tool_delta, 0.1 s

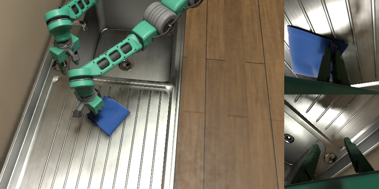R -316 987 737, -5 100 -7, -60 -9 -79, 59. L -215 1088 573, 5 100 -4, -75 7 65, 7. Base. Camera 1113, -2 85 52, 100 2 0

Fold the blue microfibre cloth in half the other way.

R500500500 L500500501500500500506 B500500500
